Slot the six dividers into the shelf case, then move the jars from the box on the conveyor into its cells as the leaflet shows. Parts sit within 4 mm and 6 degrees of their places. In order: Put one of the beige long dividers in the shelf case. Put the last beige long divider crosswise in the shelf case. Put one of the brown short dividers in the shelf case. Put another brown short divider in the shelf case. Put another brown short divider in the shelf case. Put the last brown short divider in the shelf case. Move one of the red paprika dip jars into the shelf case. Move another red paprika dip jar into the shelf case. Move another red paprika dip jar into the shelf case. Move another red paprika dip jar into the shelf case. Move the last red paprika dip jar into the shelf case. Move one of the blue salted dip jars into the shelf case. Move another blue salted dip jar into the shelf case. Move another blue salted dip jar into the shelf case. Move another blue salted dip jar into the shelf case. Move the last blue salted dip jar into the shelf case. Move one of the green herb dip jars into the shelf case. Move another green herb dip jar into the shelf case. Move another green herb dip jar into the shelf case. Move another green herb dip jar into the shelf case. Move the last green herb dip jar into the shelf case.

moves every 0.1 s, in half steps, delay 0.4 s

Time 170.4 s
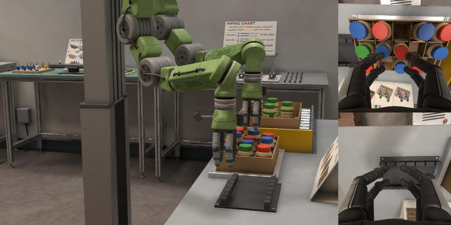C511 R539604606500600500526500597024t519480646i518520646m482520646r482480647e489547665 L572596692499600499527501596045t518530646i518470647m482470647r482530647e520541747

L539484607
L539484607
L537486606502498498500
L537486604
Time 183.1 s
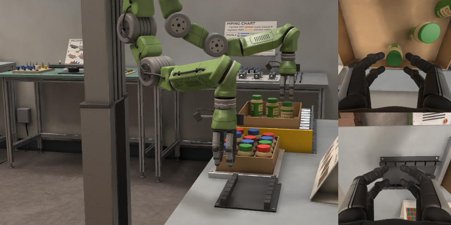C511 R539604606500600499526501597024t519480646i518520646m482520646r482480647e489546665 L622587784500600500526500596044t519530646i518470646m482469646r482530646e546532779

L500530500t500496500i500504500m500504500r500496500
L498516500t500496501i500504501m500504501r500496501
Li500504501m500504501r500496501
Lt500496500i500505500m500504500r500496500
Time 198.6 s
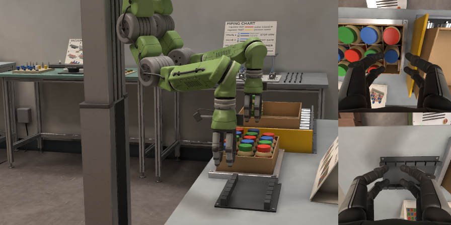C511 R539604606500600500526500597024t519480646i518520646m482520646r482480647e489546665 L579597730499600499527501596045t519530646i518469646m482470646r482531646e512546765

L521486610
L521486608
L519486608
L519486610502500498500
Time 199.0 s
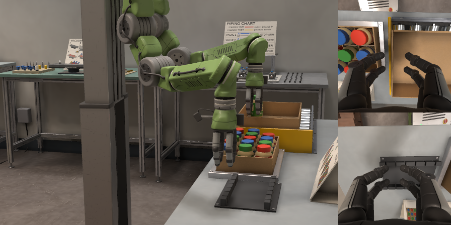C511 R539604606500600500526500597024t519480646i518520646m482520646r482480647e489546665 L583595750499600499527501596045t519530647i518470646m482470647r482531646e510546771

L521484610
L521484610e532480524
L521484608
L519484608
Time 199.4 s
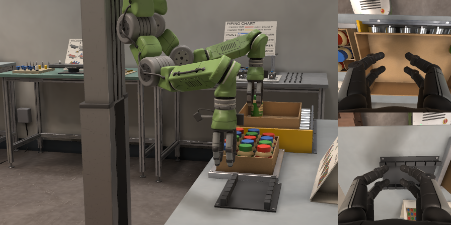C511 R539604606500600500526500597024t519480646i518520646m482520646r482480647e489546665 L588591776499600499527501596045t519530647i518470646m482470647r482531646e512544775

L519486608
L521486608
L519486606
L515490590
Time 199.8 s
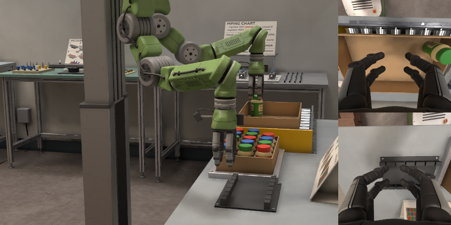C511 R539604606500600499526500597024t519480646i518520646m482520646r482480647e489546665 L593588800500600499527501596045t519530647i518470646m482470647r482531646e518540780

L511498570
L507504544
L502510518
hold
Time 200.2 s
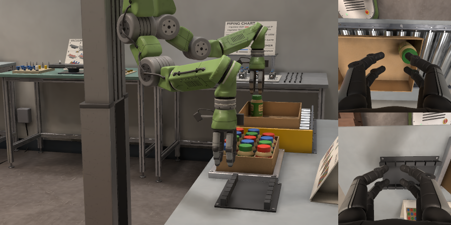C511 R539604606500600499526500597024t519480646i518520646m482520646r482480647e489546665 L597585822500600499527501596045t519530647i518470646m482470647r482531646e528536789

hold
hold
hold
hold
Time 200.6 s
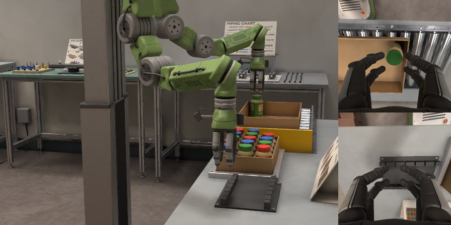C511 R539604606500600499526501597024t519480646i518520646m482520646r482480647e489546665 L599587830499600499527501596045t519530647i518470646m482470647r482531646e532534794

hold
hold
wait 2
L498514498t500495500i500505501m500506500r500496501
L498530498i500505501
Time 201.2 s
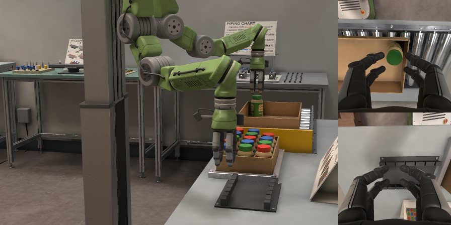C511 R539604606500600499526501597024t519480646i518520646m482520646r482480647e489546665 L599587830500600500527500596045t519530647i518470646m482470647r482531646e532535794

L498534498t500495500i500505500m500506500r500496500
L498530500t500495500i500506500m500506500r500494500
L498518500t500495500i500506500m500506500r500494500
Lt500495500i500506500m500506500r500495500
Lt499500500i500506500m500501500r500495500
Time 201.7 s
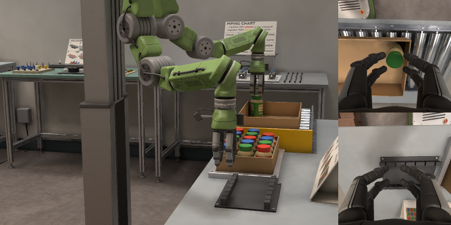C511 R539604606500600499526501597024t519480646i518520646m482520646r482480647e489546665 L599591830500600500527500596037t519526647i518473647m482475647r482528647e531536794

Li500501499m500500499r500494499
Lt500492497i500510496m500511496r500491497
Lt500481493i500523490m500525490r500478491
L498494500t500479492i500527488m500528488r500475489
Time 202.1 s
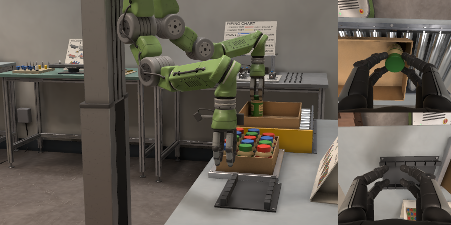C511 R539604606500600499526501597024t519480646i518520646m482520646r482480647e489546665 L599595830500600500527500596028t519522647i518478647m482479647r482522647e531537794

L496476500t500481493
L496456498
L496438482t499481492i500528488m500527488r500475489
L497430460t499480492i500529487m500529487r500473488
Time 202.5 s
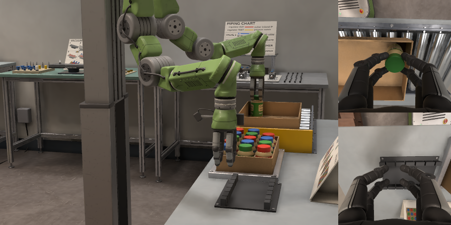C511 R539604606500600499526501597024t519480646i518520646m482520646r482480647e489546665 L599595830500600500527500596025t519521646i518480646m482481646r482520646e531537794

L495450430t499477490i500532484m500532484r500470485
L493474406t499475488i500535482m500534482r500467483
L493488396i500534482
L493490394
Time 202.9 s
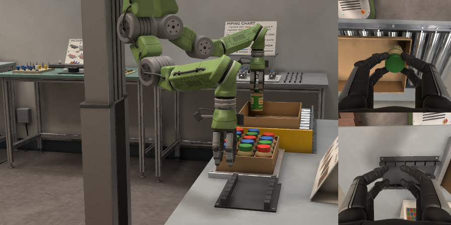C511 R539604606500600499526501597024t519480646i518520646m482520646r482480647e489546665 L599587829500600500527500596024t519520646i518481646m482482646r482519646e531535793

L493492394t499476489m500534482r500467483
L493494396
L491492396
L491492396
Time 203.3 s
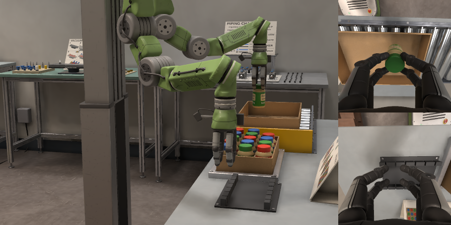C511 R539604606500600499526501597024t519480646i518520646m482520646r482480647e489546665 L598579807500600501527499596022t520519646i518481646m482482646r482519646e527535786

L493492394
L491494394
L493492396
L493490396
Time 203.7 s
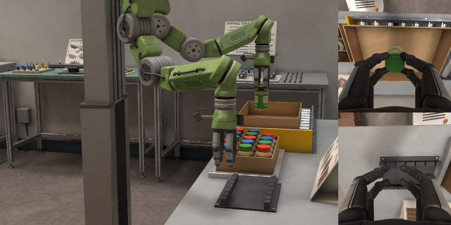C511 R539604606500600499526501597024t519480646i518520646m482520646r482480647e489546665 L596578784500600501527499596022t520519646i518481646m482482646r482519646e523537778

L493488398
L491490398e508486470
L491500398e510488468
L491512400e510498466
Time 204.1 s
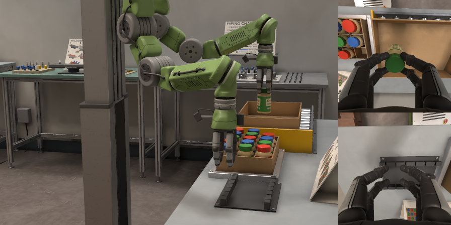C511 R539604606500600499526501597024t519480646i518520646m482520646r482480647e489546665 L595577761500600501527499596022t520519646i518481646m482482646r482519646e522537772

L493530406
L495546414
L497550434
L497546458
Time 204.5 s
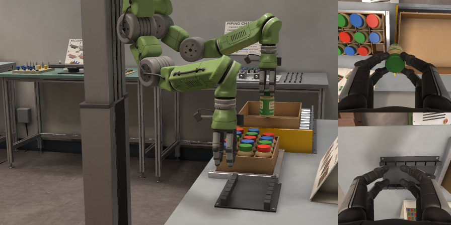C511 R539604606500600499526501597024t519480646i518520646m482520646r482480647e489546665 L593577738500600501527499596022t520519646i518481646m482482646r482519646e524535765

L498532480
L498518496
L498506502
L498502504
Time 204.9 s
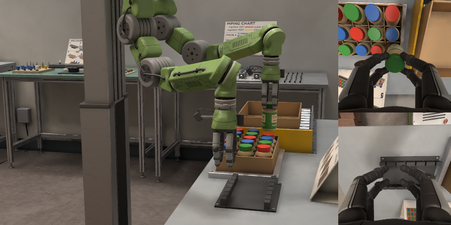C511 R539604606500600499526501597024t519480646i518520646m482520646r482480647e489547665 L593587721499600501527499596022t520519646i518481646m482482646r482519646e527538758

hold
hold
hold
hold
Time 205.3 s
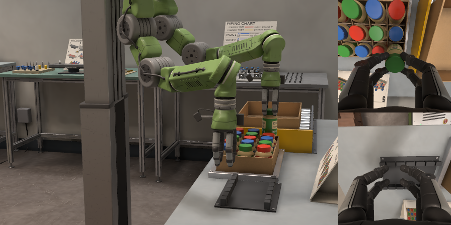C511 R539604606500600499526500597024t519480646i518520646m482520646r482480647e489547665 L593591719500600500527500596022t520519646i518481646m482482646r482519646e527540757

Lt498476489i501534482m501534482r501466482
L498496504
hold
Li501534482m501534481r501467482
Li501534482m501534481r501467482
Li501534482m501534481r501467482
L498504502i501534482m501534482r501467483
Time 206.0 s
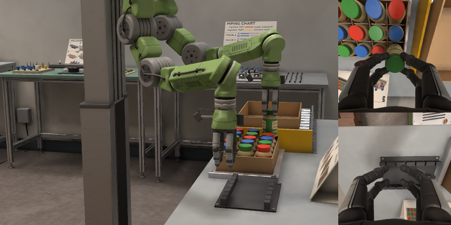C511 R539604606500600499526500597024t519480646i518520646m482520646r482480647e489547665 L593591719500600500527500596022t520519646i518481646m482482646r482519646e527540757

L498514502i501534482m501534482r501467483
L498522502i501534482m501534482r501467483
L500526504i501534482m501534481r501467482
L500526502i501534482m501534481r501467482
L498528502i501534482m501534482r501467483
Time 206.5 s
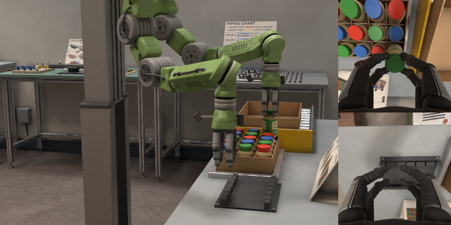C511 R539604606500600499526500597024t519480646i518520646m482520646r482480647e489547665 L593592719500600500527500596022t520519646i518481646m482482646r482519646e526541757

L498534502i501534482m501534482r501467483
L498544504i501534482m501534482r501467483
L498546502i502534482m502534482r502467483
L498542502i502534482m502534482r502467483
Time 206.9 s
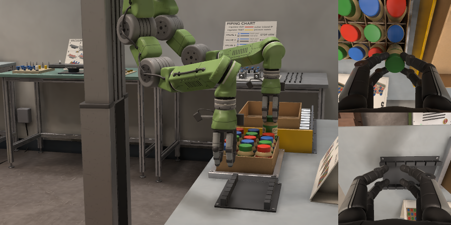C511 R539604606500600499526500597024t519480646i518520646m482520646r482480647e489547665 L593598719500600500527500596022t520519646i518481646m482482646r482519646e526542758

L498528502i502534482m502534481r502467482
L498510502i502534482m502534481r502467482
Li502534482m502534482r502467482
Li502534483m502534482r502467483
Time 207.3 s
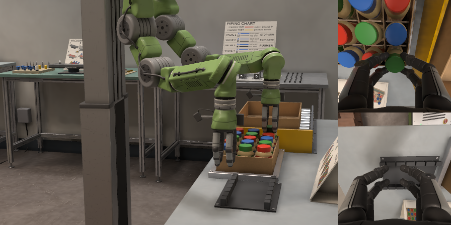C511 R539604606500600499526500597024t519480646i518520646m482520646r482480647e489547665 L593608719500600500527500596022t520519646i518481646m482482646r482519646e526544758

Li502534482m502534482r502467482
L498500502t499488496i501518493m501519493r501482493
L498502502t500500501i500501500m500501500r500499500
Lt500501500i500499500m500499500r500501500
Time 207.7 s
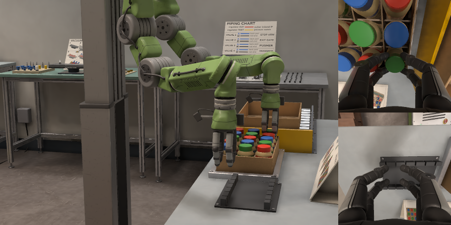C511 R539604606500600499526500597024t519480646i518520646m482520646r482480647e489547665 L593610719500600500527500596022t520519646i518481646m482482646r482519646e526545758

Lt500501499i500498500m500499500r500501500
Lt500501499i500498500m500499500r500501500
Lt500502500i500498500m500498500r500502500
L498490502t499509500i500490500m500490500r500508500
L496470504t498510500i500489500m500488499r500509500
